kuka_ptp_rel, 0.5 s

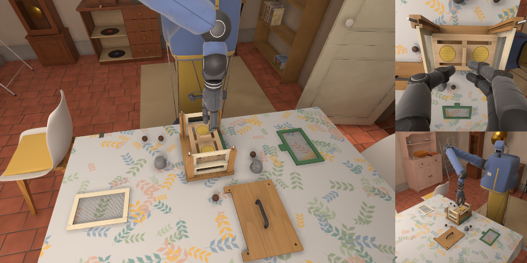R joints 121 24 -126 112 -59 17 -4, 724 -81 210, 0 0 -100, -100 3 0, 25, tips 0 -24 177, 15 23 178, -15 23 178. Torso joints 669. Base. Camera 1288 -225 785, -67 11 -73, 16 99 0

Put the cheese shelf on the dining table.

PTP_REL {A1 -1.56, A2 1.14, A3 -0.69, A4 1.39, A5 0.45, A6 -2.80, A7 -1.48}
GRIP(25.3)
